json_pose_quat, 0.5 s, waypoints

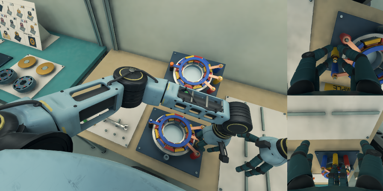R 351 -291 987, 0 26 -97, -100 1 0, 112, tips 19 -66 132, 19 66 131, -19 66 131, -19 -66 131. L 334 -157 972, -9 -2 -100, -24 97 0, 7, tips 19 11 131, 19 -12 131, -19 -13 132, -19 13 132. Base. Camera 118 24 1530, 51 21 -83, 38 -93 0
{"right": {"position": [0.351, -0.291, 0.987], "rotation": [0.091, -0.697, 0.705, 0.091], "gripper": 0.112, "thumb": [0.019, -0.066, 0.132], "index": [0.019, 0.066, 0.131], "middle": [-0.019, 0.066, 0.131], "ring": [-0.019, -0.066, 0.131]}, "left": {"position": [0.334, -0.157, 0.972], "rotation": [0.044, 0.120, -0.992, 0.005], "gripper": 0.007, "thumb": [0.019, 0.011, 0.131], "index": [0.019, -0.012, 0.131], "middle": [-0.019, -0.013, 0.132], "ring": [-0.019, 0.013, 0.132]}, "base": [0.000, 0.000, 0.000]}

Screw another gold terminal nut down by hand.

{"right": {"index": [0.019, 0.066, 0.132], "middle": [-0.019, 0.066, 0.132], "ring": [-0.019, -0.067, 0.131]}, "left": {"position": [0.335, -0.148, 0.972], "rotation": [0.044, -0.109, -0.993, -0.005], "gripper": 0.008, "thumb": [0.019, 0.012, 0.131], "middle": [-0.019, -0.006, 0.129], "ring": [-0.019, 0.005, 0.128]}}
